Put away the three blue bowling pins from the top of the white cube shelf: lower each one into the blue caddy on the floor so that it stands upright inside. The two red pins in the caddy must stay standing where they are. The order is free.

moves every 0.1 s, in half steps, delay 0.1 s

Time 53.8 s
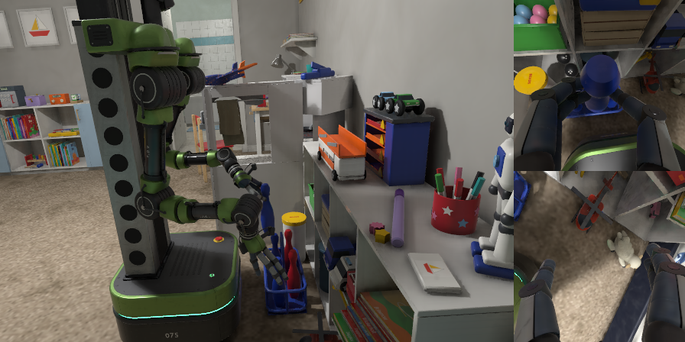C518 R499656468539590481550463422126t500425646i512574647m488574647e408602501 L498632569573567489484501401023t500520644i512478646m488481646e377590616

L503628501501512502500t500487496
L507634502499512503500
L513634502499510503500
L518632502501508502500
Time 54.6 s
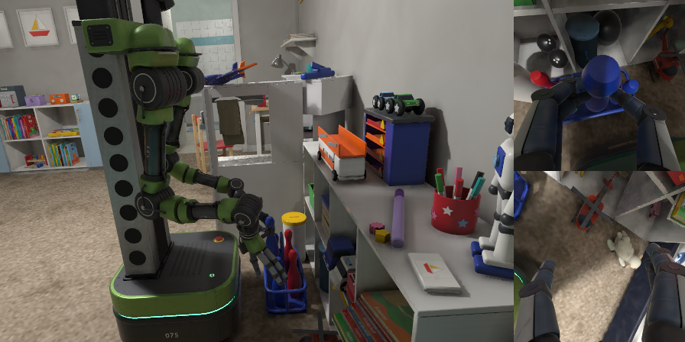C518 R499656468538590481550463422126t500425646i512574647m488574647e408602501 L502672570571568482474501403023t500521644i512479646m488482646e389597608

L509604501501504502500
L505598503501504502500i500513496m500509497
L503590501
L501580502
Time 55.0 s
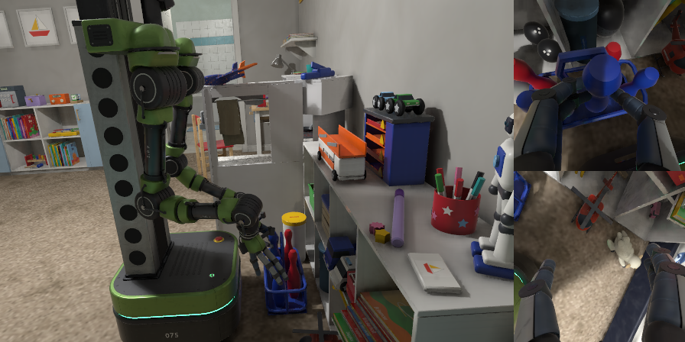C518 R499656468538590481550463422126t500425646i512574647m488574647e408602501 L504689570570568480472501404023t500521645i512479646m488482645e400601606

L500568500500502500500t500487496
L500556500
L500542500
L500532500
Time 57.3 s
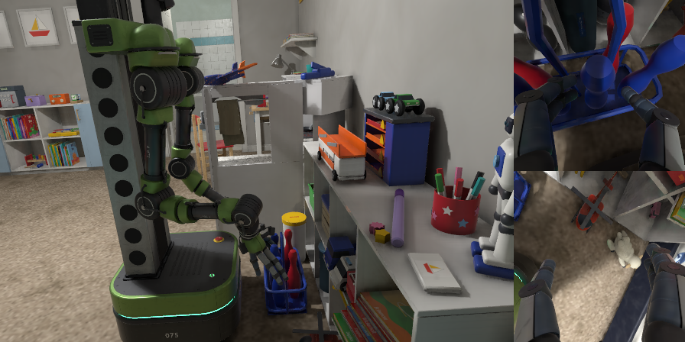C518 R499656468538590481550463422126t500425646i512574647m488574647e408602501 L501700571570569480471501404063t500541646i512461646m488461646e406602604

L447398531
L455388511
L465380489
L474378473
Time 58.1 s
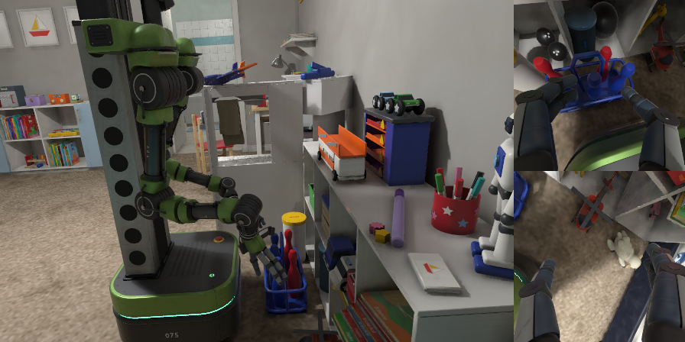C518 R499656468539590481550463422126t500425646i512574647m488574647e408602501 L490667571570569480471501404063t500541646i512460646m488461646e378591608

L497446492
L499466496
hold
hold
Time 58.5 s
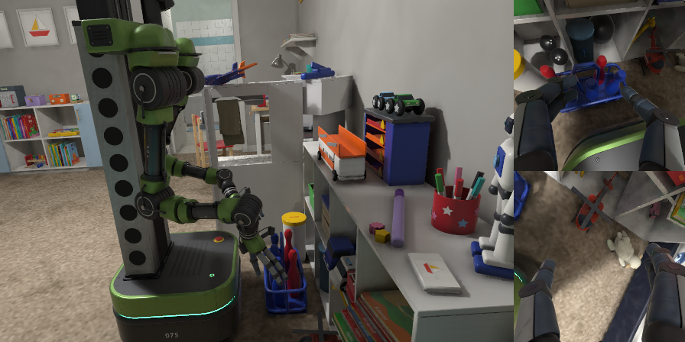C518 R499656468539590481550463422126t500425646i512574647m488574647e408602501 L489657570570569480471501404063t500541646i512460646m488461646e375589611

hold
hold
hold
hold
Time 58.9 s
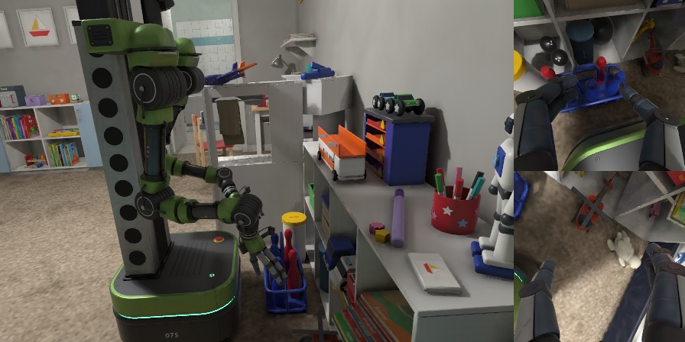C518 R499656468539590481550463422126t500425646i512574647m488574647e408602501 L489656570570569480471501404063t500541646i512460646m488461646e375589611

hold
hold
hold
hold
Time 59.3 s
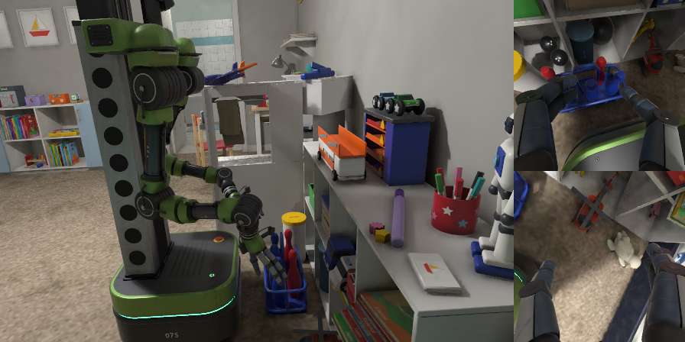C518 R499656468539590481550463422126t500425646i512574647m488574647e408602501 L489656570570569480471501404063t500541646i512460646m488461646e375589611

done
